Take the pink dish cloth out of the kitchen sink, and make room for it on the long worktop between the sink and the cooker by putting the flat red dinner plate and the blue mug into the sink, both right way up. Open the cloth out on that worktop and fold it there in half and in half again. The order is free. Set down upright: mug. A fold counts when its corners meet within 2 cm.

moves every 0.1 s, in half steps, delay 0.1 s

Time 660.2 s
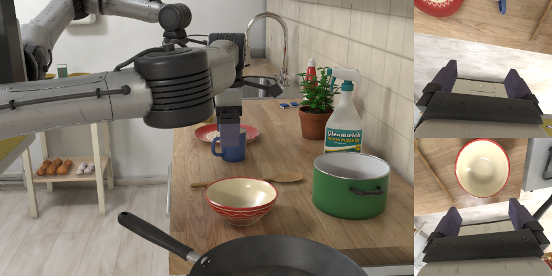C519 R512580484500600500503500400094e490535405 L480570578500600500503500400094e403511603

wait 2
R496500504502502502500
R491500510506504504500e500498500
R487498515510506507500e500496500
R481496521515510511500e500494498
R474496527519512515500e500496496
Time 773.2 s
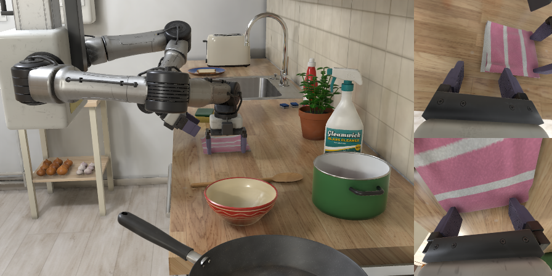C519 R515626585500600500600500506094e478561515 L492618623582557505506500400070e474550688

R500506500
R500508500
hold
R500488498
R500466494
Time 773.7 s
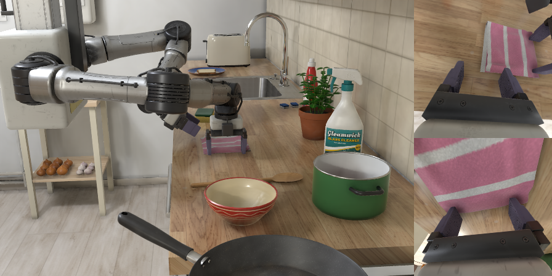C519 R515626585499600500600501506094e478562515 L492618623582557505506500400070e474550688

R505434484
R511408477e491450481
R514402473e487442479
R512410475
R507442482
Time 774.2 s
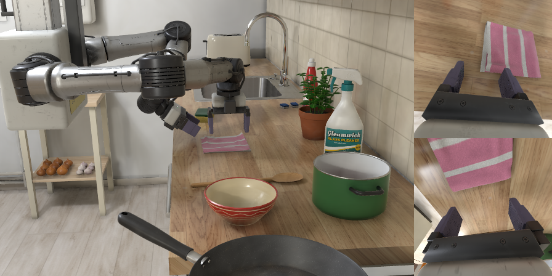C519 R517605580500600500600500506094e476552511 L492618623582557505506500400070e474550688

R502478494
R500496500
hold
hold
hold
R500502500
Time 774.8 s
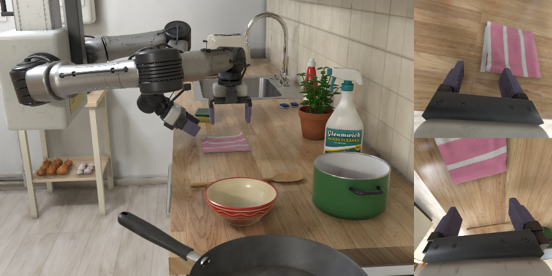C519 R517600578500600500600500506094e475548509 L492618623582557505506500400070e474550688

hold
R500502498
hold
hold
hold
L501482510499500516500
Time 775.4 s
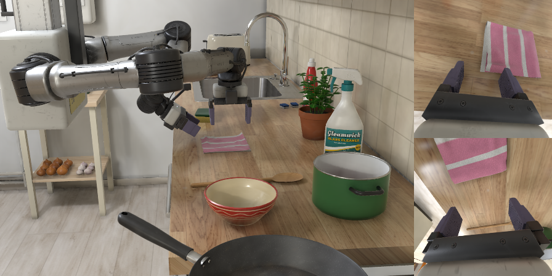C519 R517600578500600500600500506094e474548509 L492618623582557505506500400070e474550688

L503466520498500532500e477450551
L504458526498500536500e471442554
L503456524498500536500e469450550
L501456520498500536500e467452546
L503456522498500536500
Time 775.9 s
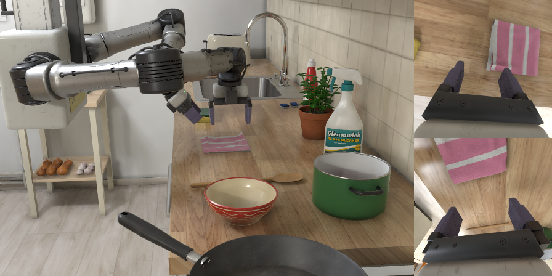C519 R517600578500600500600500506094e475548509 L493608629562578504506500400070e469539700

L503458524498500538500
L501456522498500536500
L501456520498500534500
L501462520498500532500
L499476512499500522500
